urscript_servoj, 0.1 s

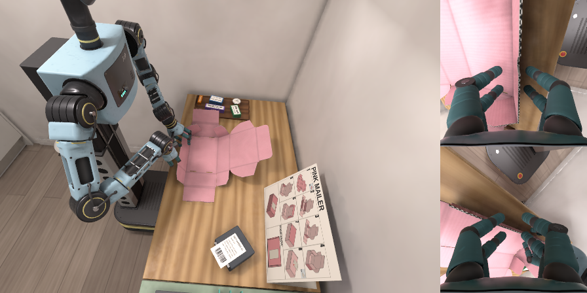R joints 5 44 -51 130 39 -78 -69, 264 -77 99, 0 33 -94, -65 72 25, 26, tips 18 -21 131, 19 21 131, -19 21 131, -19 -21 131. L joints -4 25 -59 119 -12 -84 63, 301 62 54, 40 0 -92, -92 -1 -40, 36, tips 19 26 131, 19 -26 131, -19 -26 131, -19 26 131. Torso joints 827. Base. Camera 481 -644 950, 1 61 -79, 100 6 6
servoj([0.0794, 0.7679, -0.8904, 2.2712, 0.6827, -1.3614, -1.2086]) # right
rq_move(196) # right
set_thumb([0.018, -0.021, 0.131]) # right
set_index([0.019, 0.021, 0.131]) # right
set_middle([-0.019, 0.021, 0.131]) # right
set_ring([-0.019, -0.021, 0.131]) # right
servoj([-0.0746, 0.4364, -1.0226, 2.0793, -0.2102, -1.4711, 1.0952]) # left
rq_move(172) # left
set_thumb([0.019, 0.026, 0.131]) # left
set_index([0.019, -0.026, 0.131]) # left
set_middle([-0.019, -0.026, 0.131]) # left
set_ring([-0.019, 0.026, 0.131]) # left
set_torso([0.827])
set_base([0.000, 0.000, 0.0000])

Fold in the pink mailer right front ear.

servoj([-0.0945, 0.8930, -0.6985, 2.2669, 0.8923, -1.1657, -1.1214]) # right
servoj([-0.0681, 0.4289, -1.0187, 2.0262, -0.2101, -1.4252, 1.1014]) # left
set_thumb([0.019, 0.027, 0.132]) # left
set_index([0.019, -0.027, 0.132]) # left
set_middle([-0.019, -0.026, 0.132]) # left
set_base([0.000, 0.000, -0.0001])
